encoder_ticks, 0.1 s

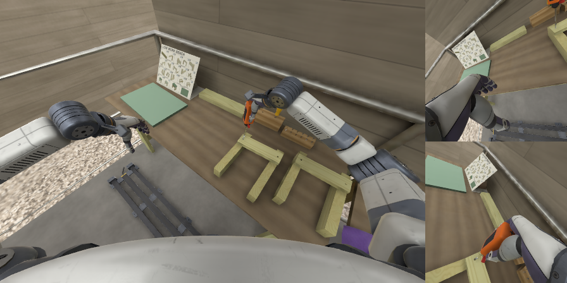R joints 55 42 -50 105 44 -74 44, 615 -163 257, 7 13 -99, 99 13 9, 38, tips 13 17 128, 21 70 129, 2 69 125, -10 42 58, -22 41 53. L joints 38 74 -39 129 60 -67 36, 470 284 253, 0 0 -100, -96 26 0, 81, tips 15 1 125, 21 -95 125, 4 -95 126, -12 -96 122, -27 -94 107. Torso joints 739. Base. Head 0 52. Camera 125 0 684, 62 0 -79, 0 -100 0
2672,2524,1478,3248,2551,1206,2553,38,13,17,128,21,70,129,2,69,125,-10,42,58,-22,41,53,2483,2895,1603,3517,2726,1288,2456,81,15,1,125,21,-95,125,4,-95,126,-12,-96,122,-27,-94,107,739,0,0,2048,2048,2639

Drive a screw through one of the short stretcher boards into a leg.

2676,2526,1467,3249,2551,1210,2560,22,14,38,125,21,63,128,4,53,118,-10,42,58,-22,41,53,2482,2895,1602,3516,2726,1289,2456,81,15,1,125,21,-95,125,4,-96,125,-12,-96,122,-28,-95,107,740,0,0,2048,2046,2639
